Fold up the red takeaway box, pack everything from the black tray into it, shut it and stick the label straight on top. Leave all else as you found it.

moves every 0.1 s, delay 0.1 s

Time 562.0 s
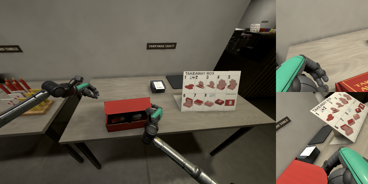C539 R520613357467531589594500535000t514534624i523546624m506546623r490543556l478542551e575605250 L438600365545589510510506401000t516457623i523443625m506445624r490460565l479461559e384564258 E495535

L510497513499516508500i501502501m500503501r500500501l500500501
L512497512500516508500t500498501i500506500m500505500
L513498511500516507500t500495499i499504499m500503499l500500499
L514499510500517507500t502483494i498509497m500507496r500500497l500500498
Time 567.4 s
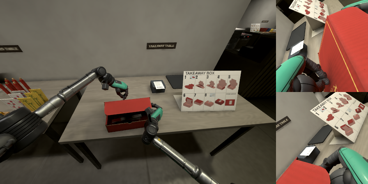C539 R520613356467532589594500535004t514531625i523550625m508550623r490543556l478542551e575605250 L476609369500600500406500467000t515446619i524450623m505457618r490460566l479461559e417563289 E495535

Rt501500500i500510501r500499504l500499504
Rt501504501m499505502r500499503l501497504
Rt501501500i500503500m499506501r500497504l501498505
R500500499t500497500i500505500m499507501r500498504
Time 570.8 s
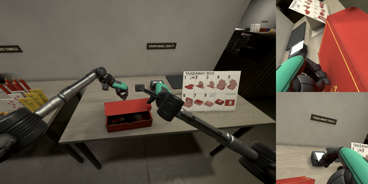C539 R514582345476584549537462585067t515506625i524588626m507588626r490540566l479539560e590585276 L476609369500600500406500467000t515446619i524450623m505457618r490460566l479461559e417564289 E495535

R467500497503489487500t500492500i500508500m500508500
R468501498503488488500t500496499i500504499m500504499e482496517
R469501498503488488500t501494499i500505499m500506499
R471502498504487488500i500503500
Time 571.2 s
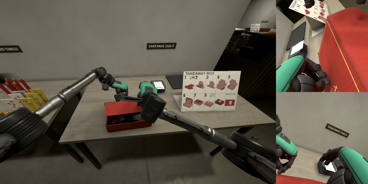C539 R500582345485586549513453587081t514499624i524595625m507595625r490540566l479539560e581584283 L476609369500600500406500467000t515446619i524450623m505457618r490460566l479461559e417564289 E495535

R472504497504486489500t500497500 L499502500
R474506496504487491500
R481505497503489493500
R488503498502492495500e500495504
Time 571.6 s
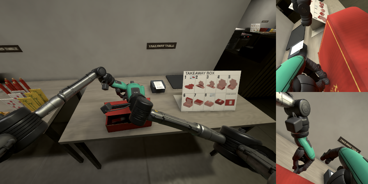C539 R489583344489585551491448585087t515496624i524598626m507598625r490540566l479539560e578583286 L476609369500600500406500467000t515446619i524449623m505457618r490460566l479461559e417563289 E495535

R494501499
hold
hold
hold
R500505499 L500502498
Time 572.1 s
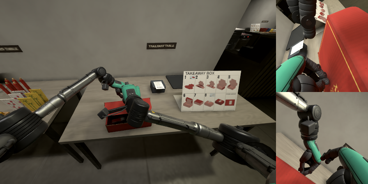C539 R486584343489585552483447583087t515496624i524598626m507598625r490540566l479539560e577582287 L476609369500600500406500467000t515446619i524449623m505457618r490460566l479461559e417563289 E495535

R501510498 L500503498500499500500
R501510498 L500503497
R500509498 L500503497
R500510499 L500503497
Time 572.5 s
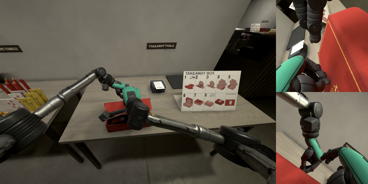C539 R486587343489585552483447583087t515496624i524598626m507598625r490540566l479539560e578583285 L476609369500600500406500466000t515446619i524449623m505457618r490460566l479461559e417564288 E495535

R500510499 L500503497
R500509499 L500503498
R500509500 L500503499
R500510500 L500503499
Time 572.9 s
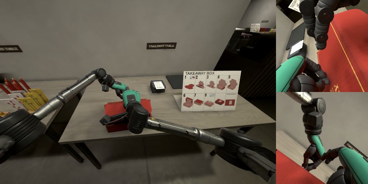C539 R486592342489585552483447583087t515495624i524598626m507598625r490540566l479539560e579585283 L476610368500600500406500466000t515446619i524449623m505457618r490460566l479461559e416564288 E495535

R500511500 L500503500
R500510501 L500503500
R501509501 L500503500
R500509502t501499500e502499500
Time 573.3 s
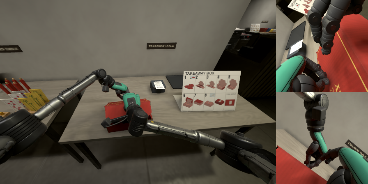C539 R486597342489585552483447583087t515496624i524598626m507598625r490540566l479539560e579586282 L476611368500600500406500466000t515446619i524449623m505457618r490460566l479461559e416565288 E495535

R500509503 L500502500
R500509504 L500503500
R499509503
R499508503 L499502500
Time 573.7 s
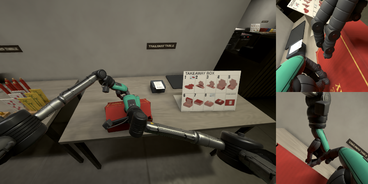C539 R486600344489585552483447583088t516494624i524598626m507598625r490540566l479539560e580586282 L476612368500600500406500466000t515446619i524449623m505457618r490460566l479461559e416565288 E495535

R499508504t499501501 L500502499
R499508505 L500502499
R499507505 L500502500
R500506505t500503500 L500502500
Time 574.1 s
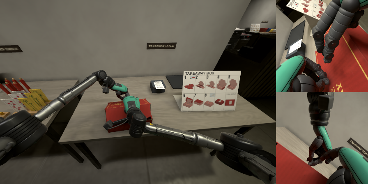C539 R486603345489585552483447583090t515493624i524598626m507598625r490540566l479539560e579586282 L476613368500600500406500466000t515446619i524449623m505457618r490460566l479461559e416565287 E495535

R500506506t500504500 L500502500
R500507507 L500502500
R499506506 L500503500
Rt499504501
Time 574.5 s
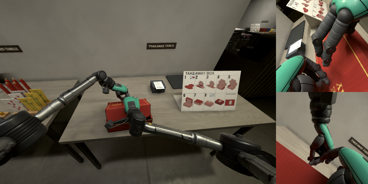C539 R486606347489585551483447583089t515494624i524598626m507598625r490540566l479539560e579587282 L476613368500600500406500466000t515446619i524449623m505457618r490460566l479461559e416566288 E495535

R500501502
Rt499505501
hold
R501501502t500505501
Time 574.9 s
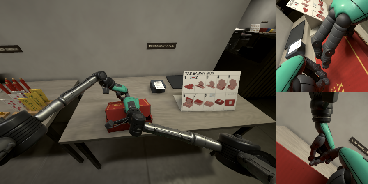C539 R486607348489585551483447583089t515494624i524598626m507598625r490540566l479539560e578587282 L476613368500600500406500466000t515446619i524449623m505457618r490460566l479461559e416566287 E495535

R501503501t500505501 L500503500
R500505500t500506501 L500504500
R500506501 L500505500
R500506501 L500505501
